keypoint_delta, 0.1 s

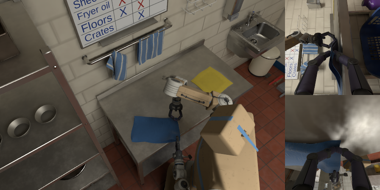R 185 1405 736, -4 91 -42, 100 0 -8, 0, tips 0 2 141, 0 12 142. L 189 1393 585, 1 0 100, 0 100 0, 0, tips 0 7 147, 0 -9 149. Camera 2299, -3 83 56, 100 3 0

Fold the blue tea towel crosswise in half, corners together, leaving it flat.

R499492500t500518490i500474486 L497494500t500469480i500544468
